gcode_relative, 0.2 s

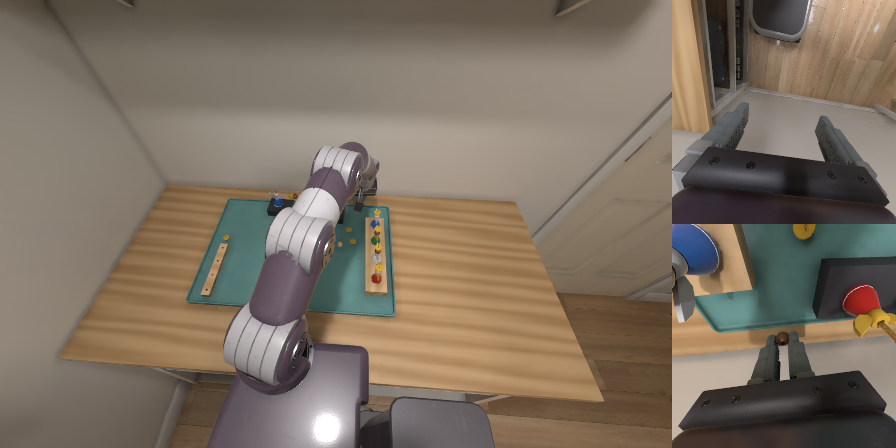R -89 -764 868, 3 -34 -94, 100 9 0, 17. L 403 88 1075, 0 0 -100, 0 100 0, 94. Base. Head -86 52. Camera -55 -78 1594, 4 -61 -79, -100 -7 0

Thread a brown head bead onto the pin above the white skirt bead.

T1 G91 G1 X-0.6 Y-0.4 Z24.9 A0.0 B0.0 C0.0 S14.7
